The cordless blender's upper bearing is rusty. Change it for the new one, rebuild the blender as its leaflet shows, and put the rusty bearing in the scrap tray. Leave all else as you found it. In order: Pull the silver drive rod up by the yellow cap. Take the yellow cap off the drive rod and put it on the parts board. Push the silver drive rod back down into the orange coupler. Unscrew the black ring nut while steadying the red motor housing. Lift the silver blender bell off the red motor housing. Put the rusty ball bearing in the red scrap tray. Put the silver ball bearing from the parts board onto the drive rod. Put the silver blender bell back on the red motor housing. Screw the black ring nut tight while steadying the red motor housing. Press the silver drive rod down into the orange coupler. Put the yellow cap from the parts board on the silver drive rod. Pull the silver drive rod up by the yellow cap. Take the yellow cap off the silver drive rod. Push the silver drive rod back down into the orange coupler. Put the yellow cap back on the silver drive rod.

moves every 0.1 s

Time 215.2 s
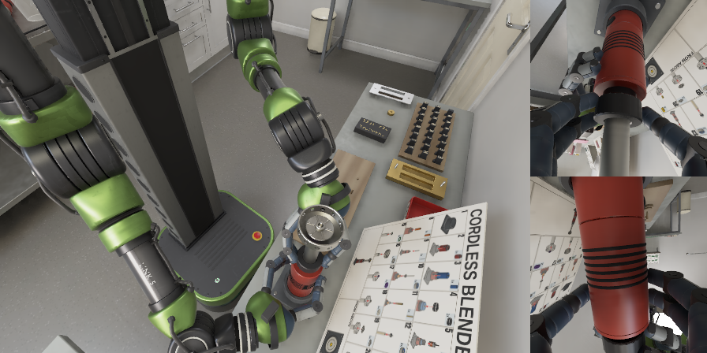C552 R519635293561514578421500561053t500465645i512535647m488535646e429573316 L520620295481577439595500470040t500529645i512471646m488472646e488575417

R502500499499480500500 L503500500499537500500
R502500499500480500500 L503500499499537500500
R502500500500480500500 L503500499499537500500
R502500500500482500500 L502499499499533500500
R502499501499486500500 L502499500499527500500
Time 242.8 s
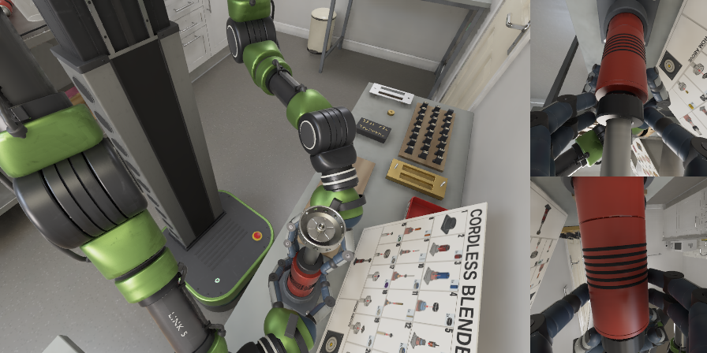C552 R520635292534514593406501534053t500464645i512535646m488535646e447564293 L520621295469578446587500450051t500535645i512467646m488467647e489575414

L496498501499455499500t500506500i500495500
L497497500499452499500t500501500
Rt500518496m500486499 L497497499498448498500
L498496499498445498500
L497496499498443498500
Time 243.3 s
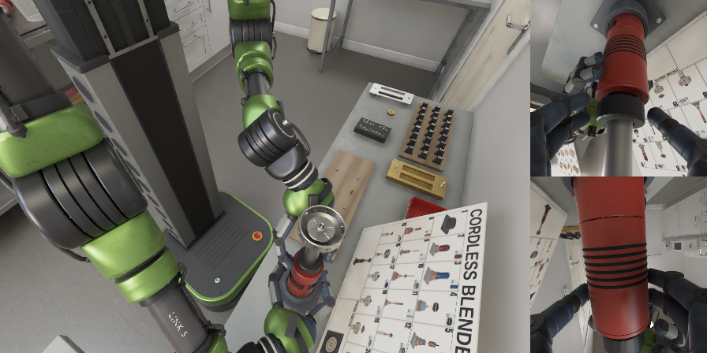C552 R520635292534514593406500534053t500465645i512535646m488535646e447564293 L519621295509578438599500514060t500540645i512462646m488462647e489575413

L496496499499443499500
L496497499500444499500
L496498499501450499500
L497498499501459500500
L498498500501472500500
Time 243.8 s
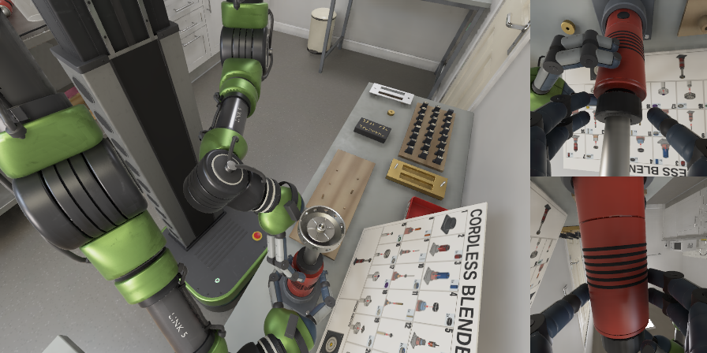C552 R519635292534514593406500534053t500465645i512535646m488535646e447564293 L519620294550576458565499576060t500539645i512462646m488462647e487572391

hold
hold
hold
hold
hold
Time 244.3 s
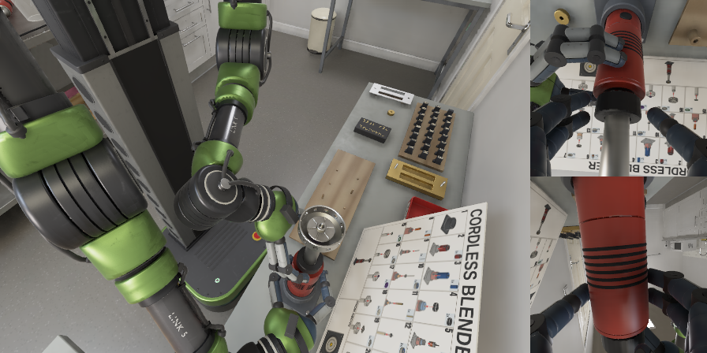C552 R520635292534514593406500534053t500465645i512535646m488535647e447564293 L519620294554577466554499584060t500539645i512462646m488462647e487570385

hold
L500500501500501500500t500497500i500503500m500504499
L500500501500502500500t500495500i500505500m500505499
Lt500495500m500505500
L500499501500502500500t500495500i500505500m500505500
L500499501500502500500t500495500i500505500m500505500
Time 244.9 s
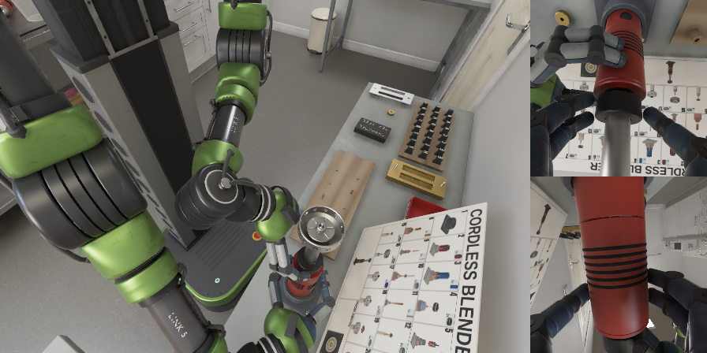C552 R520635292534514593406500534053t500465645i512535646m488535647e447564293 L519620294554577465556498583050t500534645i512467646m488467647e487570385

L500500501500504500500t500495500i500505500m500505500
L500500502500507500500t500495500i500505500m500505500
L500500503499511500500t500501500i500505500m500505500
L501500503499516500500t500499500i500501500m500501500
L502500503499521500500t500491498i500506499m500506499
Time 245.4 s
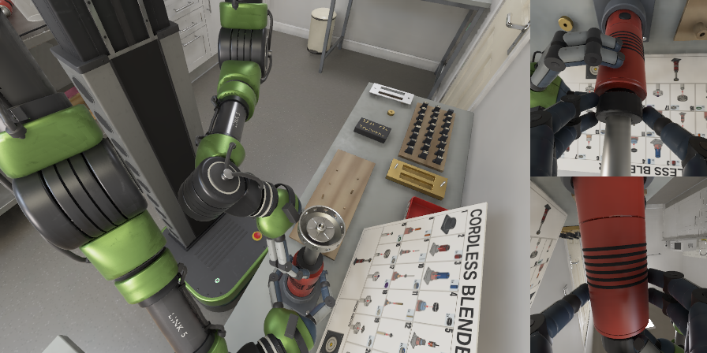C552 R519635292534514593406500534053t500465645i512535646m488535647e447564293 L519620294550577459565499576044t500533646i512471647m488472647e487572390

L502499503500524500500t500481495i500511497m500511497
L502499503500525500500t500477492i500517495m500516495
L501499503500526500500t500479493
L501499502500525500500t500479494i500519495m500517495
L501498502499521500500
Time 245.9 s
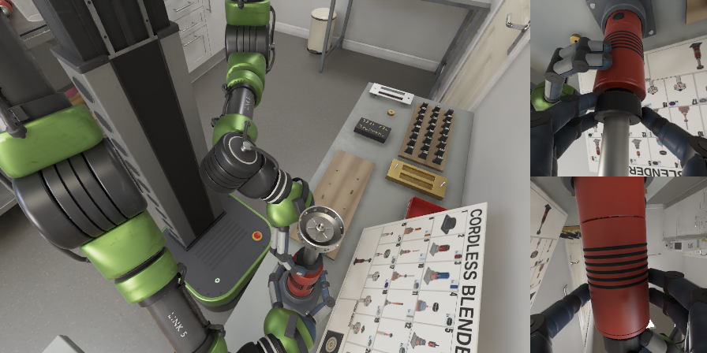C552 R519635292534514593406500534053t500465645i512536647m488535647e447564293 L519621294533577446586499551040t500529644i512471647m488472647e489574402

L501498502499516499500
L500499502499512499500
L500499502500510499500
R499499501500500500500t500516497i500484497m500484497 L500499501500498500500
hold
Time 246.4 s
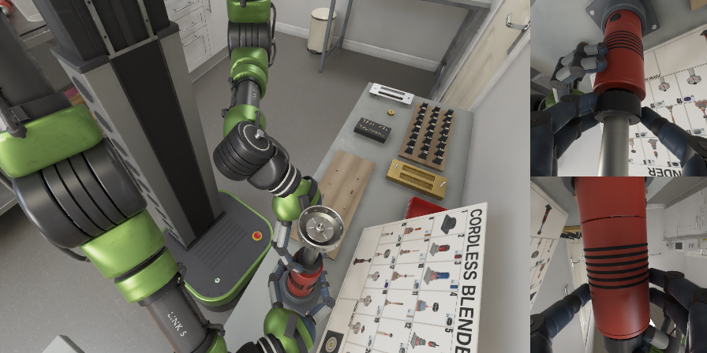C552 R520635292535514593406500535053t500466645i512536647m488536647e446564294 L519621294524577441593499537040t500529644i512471647m488472647e489574408

hold
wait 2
Lt500488497i500512497m500511497
Lt500498500i500502500m500502500
Lt500501500i500499500m500499500
Lt500502500i500498500m500498500
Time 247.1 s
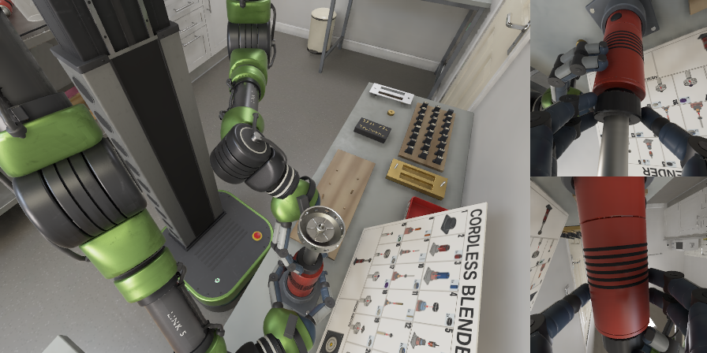C552 R519635292535513593406500535053t500465645i512536647m488536647e446564294 L519620294527577442591499541043t500530645i512469647m488471647e489574406

Lt500503500i500497500m500497500
Lt500506500i500494500m500493500
Lt500508501i500493500m500492500
Lt500506501i500495500m500494500
hold
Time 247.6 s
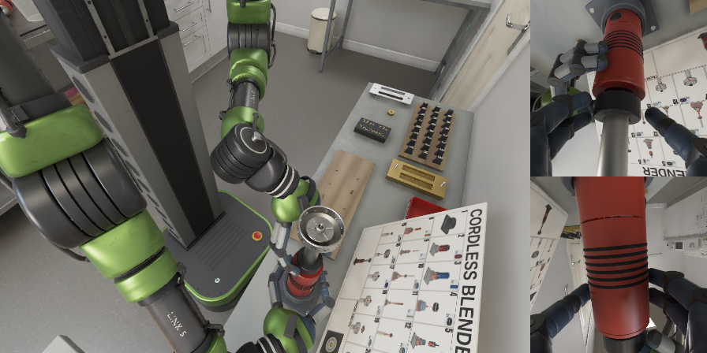C552 R519635292535513593406500535053t500465645i512536647m488535647e446564294 L519620294527577442591499541059t500538646i512462647m488463647e489574406

Lt500501500
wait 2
L499496504
L496487511500503500500
L494477519501506500500
R500499502 L494467527503511500500
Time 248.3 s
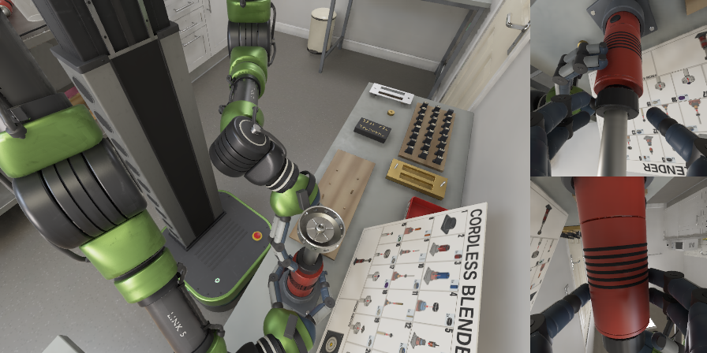C552 R519635292535513593406500535053t500465645i512536647m488535647e447564294 L519617297525577442592499539059t500539646i512462647m488462647e489575409

L495462530507514501500
L499462530511517501500
L501464527514518502500
L503466525516519502500
L504467523517519502500
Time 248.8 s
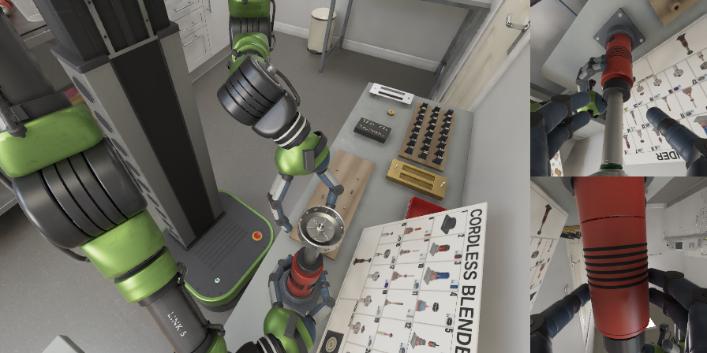C552 R520635292535514593406500535053t500465645i512536647m488535647e447564293 L517603308511586450598497517059t500539646i512462647m488462647e489575417

L505468522517519502500
L507469519517520501500
L511472516516520499500
L515475513515521497500
L518478509513522496500
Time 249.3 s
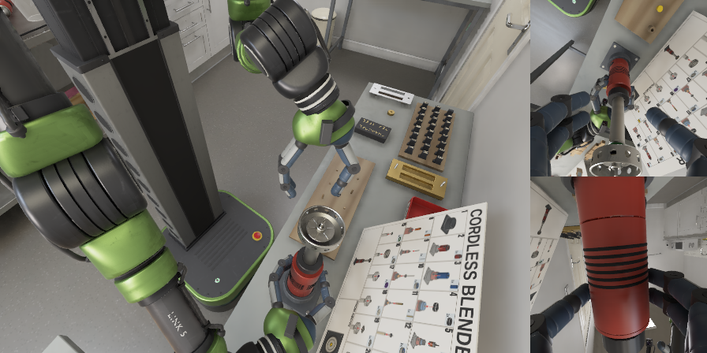C552 R520635292534514593406500535053t500465645i512536647m488535647e447564293 L520592315499595469599498489059t500539646i512462647m488462647e490575412

L519480508513522496500
L520480506512522496500
L521480506512522495500
L521480506512523495500
L518480503512522495500
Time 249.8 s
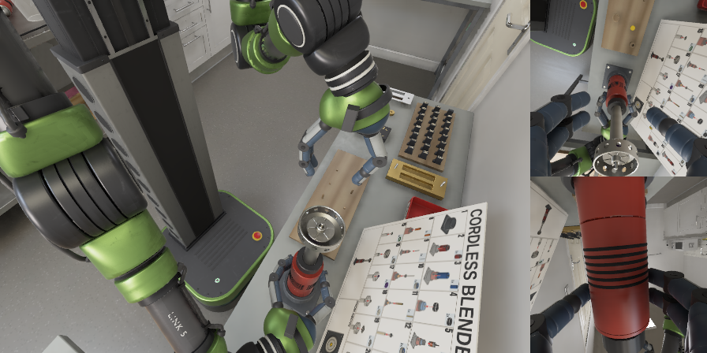C552 R520635292534514593406500535053t500465645i512536647m488535647e447564293 L527585318497599485593497462059t500539646i512462647m488462647e492574403

L512480496511522495500
L501482484510519496500
L487485470507513497500
L474489459
L467492454
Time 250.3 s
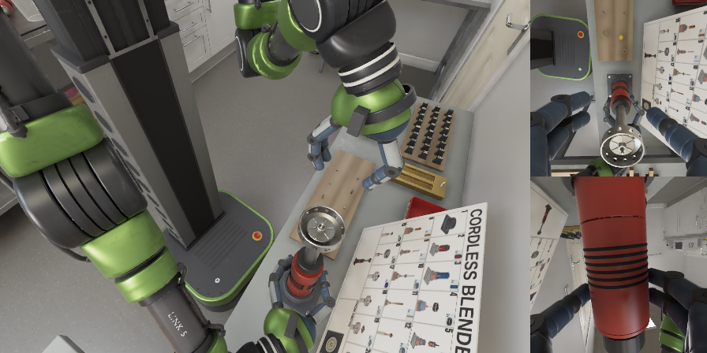C552 R520635292534514593406500535053t500465645i512536647m488535647e447564293 L528578311501600500579499439059t500539646i512462647m488462647e496571390

L466494455500501500500
L470495462
L477496472
hold
L493498494
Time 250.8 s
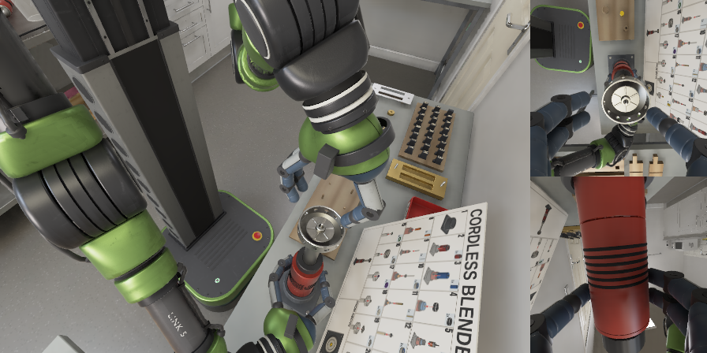C552 R520635292534513593406500535053t500465645i512536647m488535647e447564294 L517576296501600500579499438059t500539646i512462647m488462647e494568378

hold
hold
L500500501
Lt500497500i500503500m500503500
L498504503t500489500i500511500m500511500
L496508506t500488500i500512500m500512500
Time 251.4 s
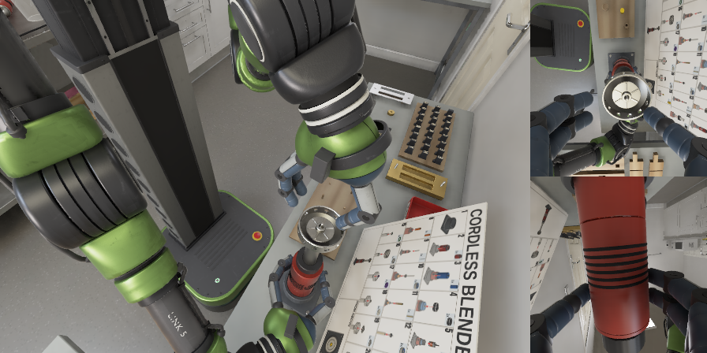C552 R520635292534513593406500535053t500465645i512536647m488535647e447564294 L517577296501600500579499438048t500533646i512467647m488468647e494568378

L494512508t500488500i500512500m500513500
L494513508t500497499i500503499m500503499
L496510506t500492498i500506498m500506498
Lt500499500i500501500m500501500
Lt500494499i500505499m500506499
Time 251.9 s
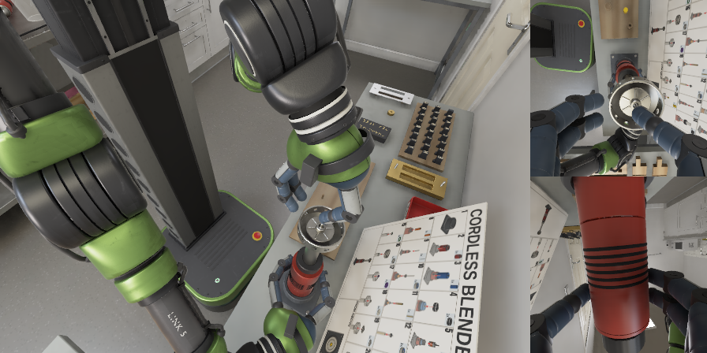C552 R520635292534513593406500535053t500465645i512536647m488535647e447564294 L515581298501600500579499438029t500523645i512476646m488477646e493569382

Lt500490497i500508498m500509498
Lt500501500i500499500m500499500
Lt500497500i500503500m500502500
Lt500505503i500498502m500497502
L500501502m500499501
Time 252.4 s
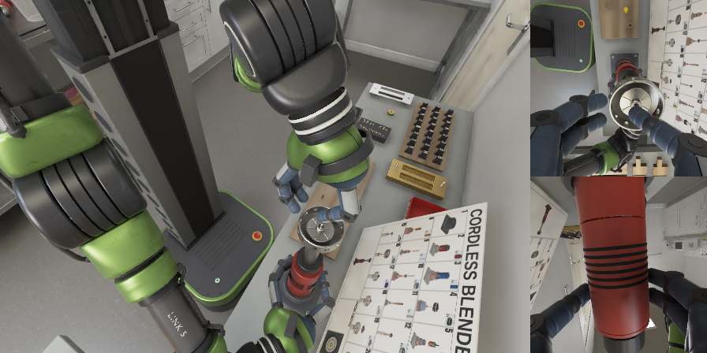C552 R520635292534513593406500535053t500465645i512536647m488535647e447564294 L515581298501600500579499438023t500520645i512480646m488480646e493569382

L500502502t500503501
L500503502
L500503502
hold
L499503502
L499504502
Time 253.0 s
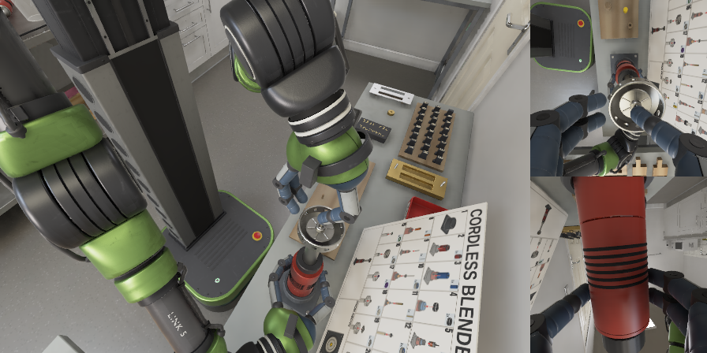C552 R519635292534514593406500535050t500467645i512534647m488534647e447564293 L515582298501600499579499438025t500521645i512479647m488479647e493569383

Lt500502501
L500499501500500500500t500502501
hold
L500500501
hold
hold
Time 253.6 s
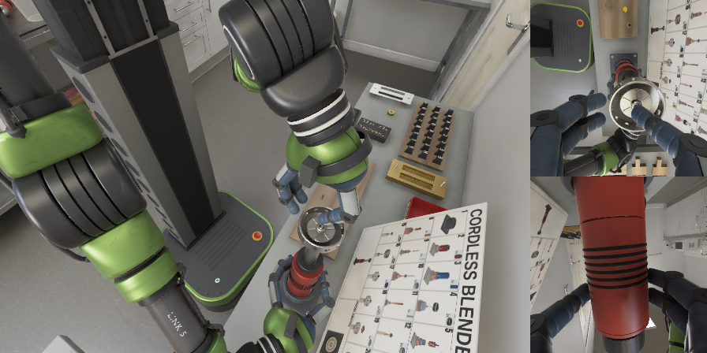C552 R519635292535514593406500535053t500465645i512535647m488535647e447564294 L515582298501600499579499438026t500522646i512479647m488479647e493569383

hold
L501489504
L505480508
L517479521
L530488536
L541498548t500499500
